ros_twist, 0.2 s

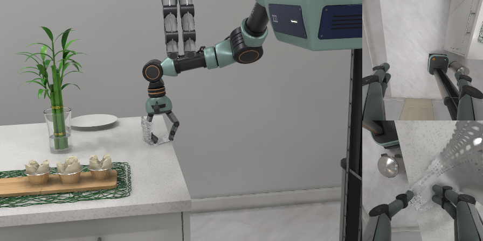R 373 -555 928, -8 1 -100, 99 -10 -8, 37, tips 0 -27 145, 12 27 146, -12 26 146. L 411 362 1343, 0 0 -100, 0 -100 0, 126, tips 0 75 145, 12 -74 147, -12 -74 147. Camera 485 1097 1415, -10 -96 -25, -99 12 -4

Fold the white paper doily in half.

right_twist: {linear: {x: -0.037, y: -0.020, z: 0.001}, angular: {x: -0.01, y: -0.12, z: 0.63}}
right_gripper: {position: 0.041}
right_thumb: {thumb_x: 0.000, thumb_y: 0.008, thumb_z: -0.005}
right_index: {index_x: 0.000, index_y: -0.007, index_z: -0.001}
right_middle: {middle_x: 0.000, middle_y: -0.011, middle_z: 0.000}
left_twist: {linear: {x: 0.002, y: 0.001, z: -0.001}, angular: {x: 0.00, y: 0.00, z: 0.00}}
left_gripper: {position: 0.126}
left_thumb: {thumb_x: 0.000, thumb_y: 0.000, thumb_z: 0.000}
left_index: {index_x: 0.000, index_y: 0.000, index_z: 0.000}
left_middle: {middle_x: 0.000, middle_y: 0.000, middle_z: 0.000}
